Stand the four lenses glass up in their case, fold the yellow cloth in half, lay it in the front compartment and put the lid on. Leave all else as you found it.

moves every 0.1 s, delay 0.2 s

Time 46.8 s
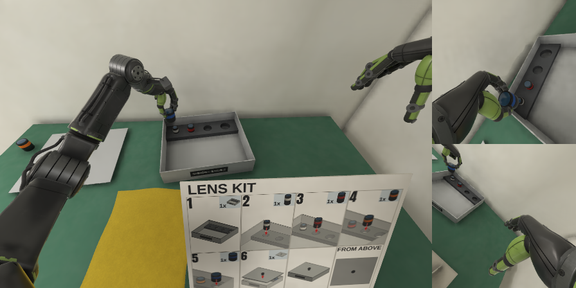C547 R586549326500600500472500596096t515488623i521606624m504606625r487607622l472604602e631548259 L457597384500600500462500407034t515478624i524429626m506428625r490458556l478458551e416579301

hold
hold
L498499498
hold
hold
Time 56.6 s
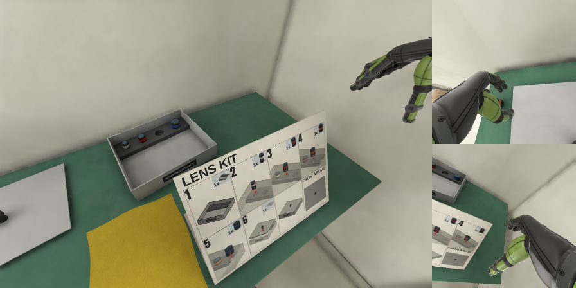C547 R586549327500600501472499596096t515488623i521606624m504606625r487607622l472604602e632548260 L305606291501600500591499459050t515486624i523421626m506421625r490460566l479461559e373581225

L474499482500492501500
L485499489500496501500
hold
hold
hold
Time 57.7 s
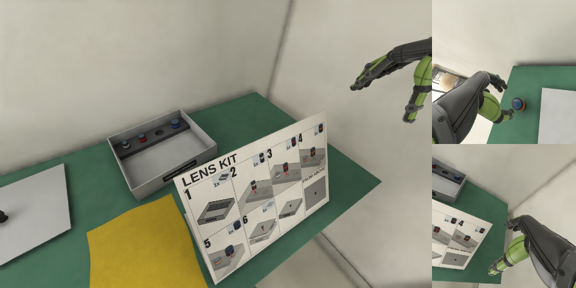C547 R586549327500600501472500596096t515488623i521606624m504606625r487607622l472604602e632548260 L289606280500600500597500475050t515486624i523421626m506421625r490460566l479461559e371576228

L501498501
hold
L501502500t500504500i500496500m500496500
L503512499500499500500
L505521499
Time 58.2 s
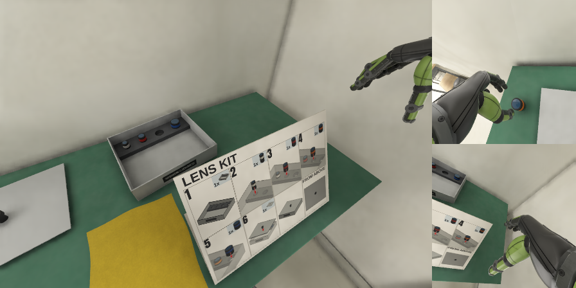C547 R586549327500600501472499596096t515488623i521606624m504606625r487607622l472604602e632548260 L289606280500600500597500475051t515486624i523420626m506420625r490460566l479461559e371576228

L504524499
L502523499
L502520500
L501514500
L501506500
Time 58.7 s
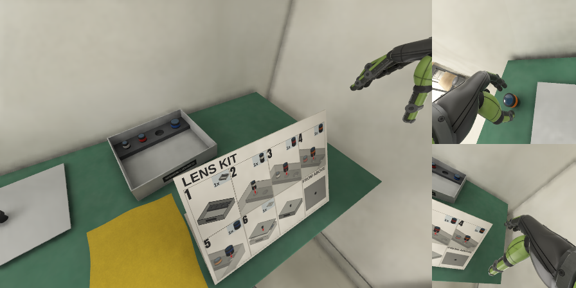C547 R586549327500600500472500596096t515488623i521606624m504606625r487607622l472604602e632548260 L290619280501600500597500475057t515489624i524417626m506417625r490460566l479461559e373582227

hold
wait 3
L501498499
hold
hold
hold
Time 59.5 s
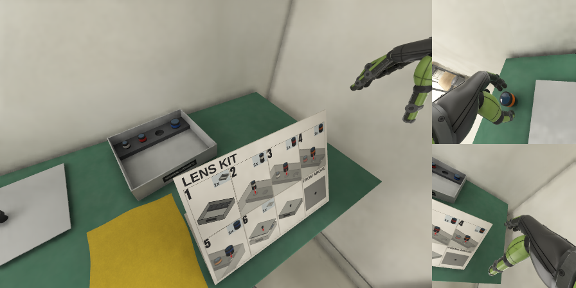C547 R586549327500600500472500596096t515488623i521606624m504606625r487607622l472604602e632548260 L290621279500600500597500475057t515489624i524417626m506417625r490460566l479461559e374583227

Lt500490500i500509500m500509500
Lt500487500i500512500m500512500
Lt500488500i500512500m500512500
Lt500490500i500508500m500511500
Lt501496499i500503499m500502499
Lt501491497i500505498m500504498r500500498l500500498
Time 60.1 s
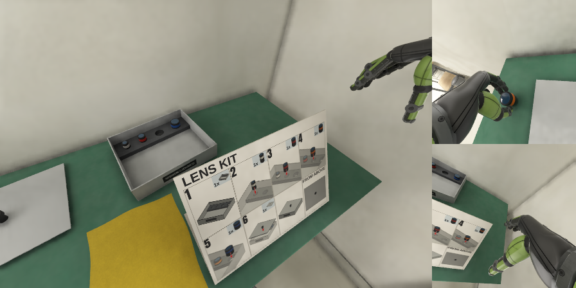C547 R586549327500600500472500596096t515488623i521606624m504606625r487607622l472604602e632548260 L290621279500600500597500475032t515476625i524430626m506430626r490460566l479461559e374583227

Lt502483495i499508498m500507497r500500497l501500497
Lt501482495i499509498m500509497
Li499510498r500500497l501499497
Lt501485496r500500497
Li499509498l500500498e502506505
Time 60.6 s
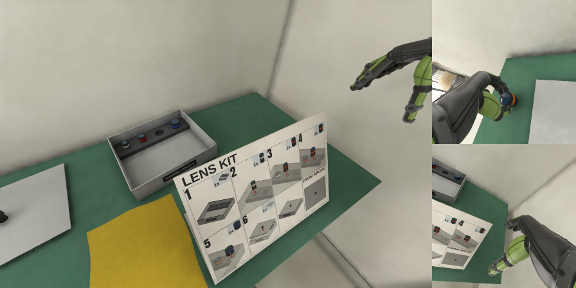C547 R586549327500600500472500596096t515488623i521606624m504606625r487607622l472604602e632548260 L290621279501600500597500475028t515474624i524431625m506431625r490460563l479461556e374583227

Lt501486497i499508499m500507498r500500497l500500498e503510508
L501485500t501487497i499507498l500500498e501505509
L502468501r500499497l500499498
L508455505500501501500i499507498l500499498
L516453511500503500500t502485496
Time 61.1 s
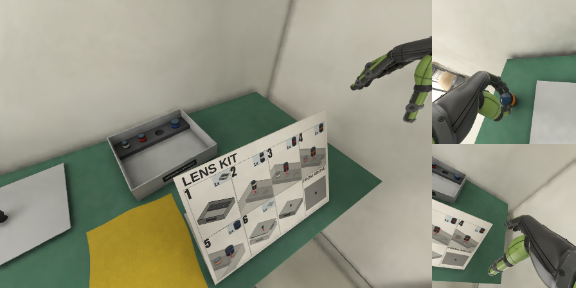C547 R586548327500600500472500596096t515488623i521606624m504606625r487607622l472604602e632548260 L291614279500600500597500475028t515475624i524432625m507431625r490460559l479460553e374584230

L527464519499508500500t502482495i498509498m499508497r499499499l500499499
L538478526499514500500t502480495i498510498m499509497r499499499l500499499
L544490529500516500500t502481495
L545496531500516499500r500499499
L546499532500515499500
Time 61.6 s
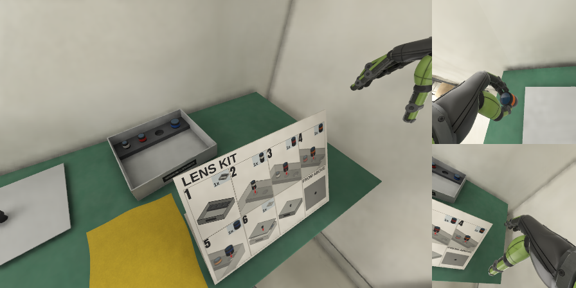C547 R586548327500600500472500596096t515488623i521606624m504606625r487607622l472604602e632548260 L306598290499600500591501459028t515474624i524431625m506431625r490458557l478458551e374584230

L546500532500515499500e502505502
L546500532500515499500e501503501
L546500532500515499500e500501504
L546499532501515499500e500500506
L546499532501515500500
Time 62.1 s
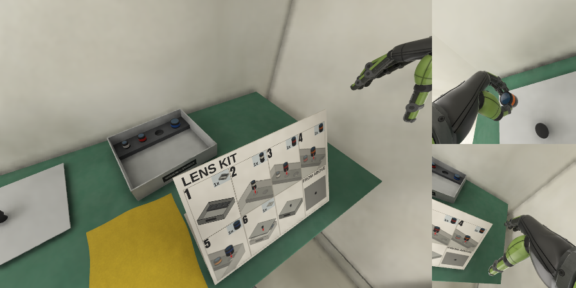C547 R586548327500600500472500596096t515488623i521606624m504606625r487607622l472604602e632548260 L328598306500600499578500437028t515474624i524431625m506431625r490458556l478458551e375586230

L546499532500515500500
L546499532500515499500
L545499532501515499500
L545499532501515499500
L546499532501515499500
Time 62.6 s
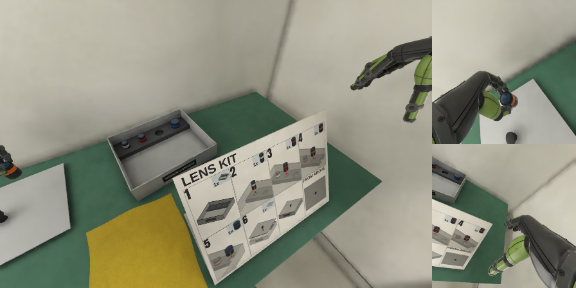C547 R586548327500600500472500596096t515488623i521606624m504606625r487607622l472604602e632548260 L356598325499600499555500416028t515474624i524431625m506431625r490458556l478458551e373583237

L545499532501514499500
L545500532501514499500
L546499532501515499500
L546499532501515500500
L545499532500515500500
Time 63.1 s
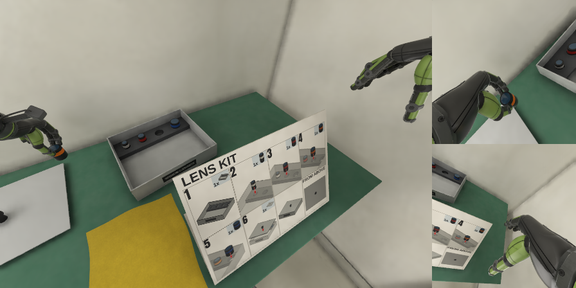C547 R586548327500600500472500596096t515488623i521606624m504606625r487607622l472604602e632548260 L378599341500600500532500405028t515474624i524431625m506431625r490458556l478458551e374581248

L545499531500515499500
L545499531501515499500
L545499530501514500500
L545498530501514500500t501482495i499511497
L545498531501515500500
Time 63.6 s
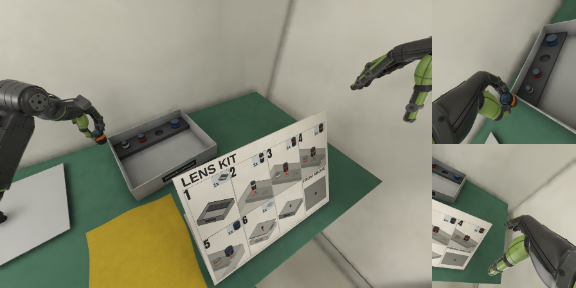C547 R586549327500600500472500596096t515488623i521606624m504606625r487607622l472604602e632548260 L403599359500600499504499400028t515474624i524431625m506431625r490458556l478458551e384586268

L545499531501515500500
L544499530501514499500
L544499530501514499500
L539502526501514500500
L533506522501512500500
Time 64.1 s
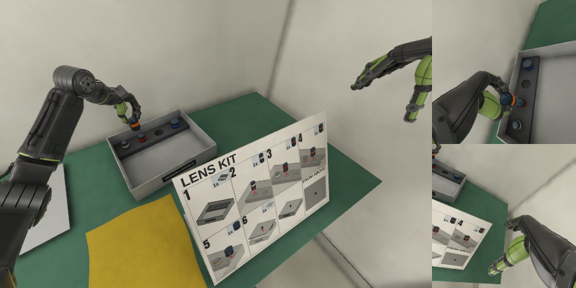C547 R586549326500600500472500596096t515488623i521606624m504606625r487607622l472604602e631548260 L430599378500600500474500403028t515474624i524432625m506431625r490458556l478458551e402584291

L521514514500508500500
L511522507
L503524502
L500522499
L499513498
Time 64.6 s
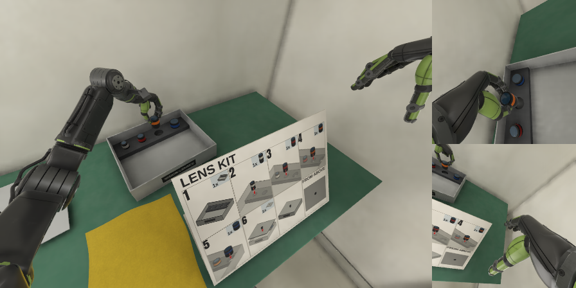C547 R586549326500600500472500596096t515488623i521606624m504606625r487607622l472604602e631548259 L440606385499600499462499408028t515474624i524432625m506431625r490458556l478458551e410584296

L499504499
hold
hold
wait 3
L498499498
hold
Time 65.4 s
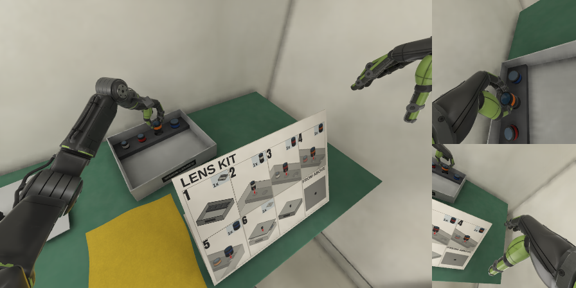C547 R586549326500600500472500596096t515488623i521606624m504606625r487607622l472604602e631548259 L441611385499600500462500407028t515474624i524432625m506431625r490458556l478458551e411587295

hold
L499498499
hold
L499499499
L499502500
L499504500
L500505500
